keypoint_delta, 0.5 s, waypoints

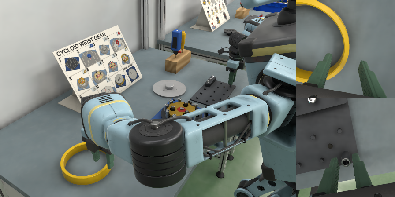R 415 647 1163, 0 100 0, 54 0 84, 24. L -144 622 599, 0 100 0, 84 0 -55, 47. Base. Camera 688, 0 54 84, 100 0 0

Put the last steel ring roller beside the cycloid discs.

R500493500513500520487500480 B500500500
